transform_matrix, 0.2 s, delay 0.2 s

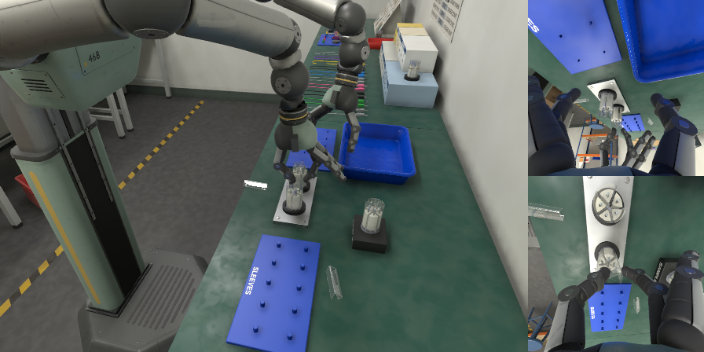R 575 -24 106, 11 0 -99, 98 15 11, 14, tips 0 -17 145, 23 94 136, 0 15 147, -23 96 135. L 630 165 106, -15 -34 -93, 92 -39 0, 105, tips 0 62 145, 23 -102 129, 0 -61 147, -23 -102 129. Base. Camera 664 -664 568, -21 79 -58, 97 24 -3
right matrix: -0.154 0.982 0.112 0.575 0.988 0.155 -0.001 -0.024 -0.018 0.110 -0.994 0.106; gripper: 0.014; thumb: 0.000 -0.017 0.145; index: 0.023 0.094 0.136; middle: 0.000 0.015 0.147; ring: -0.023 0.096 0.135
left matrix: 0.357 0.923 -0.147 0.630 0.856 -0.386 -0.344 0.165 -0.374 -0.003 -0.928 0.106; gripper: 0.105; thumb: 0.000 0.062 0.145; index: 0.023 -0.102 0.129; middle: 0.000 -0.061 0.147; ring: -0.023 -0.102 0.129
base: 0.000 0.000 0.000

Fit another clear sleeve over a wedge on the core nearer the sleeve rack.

right matrix: -0.154 0.982 0.112 0.575 0.988 0.155 0.000 -0.024 -0.018 0.111 -0.994 0.107; thumb: 0.000 -0.018 0.145; index: 0.023 0.095 0.136; ring: -0.023 0.095 0.135
left matrix: 0.356 0.923 -0.147 0.630 0.857 -0.385 -0.343 0.165 -0.373 -0.004 -0.928 0.106; gripper: 0.106; thumb: 0.000 0.063 0.145
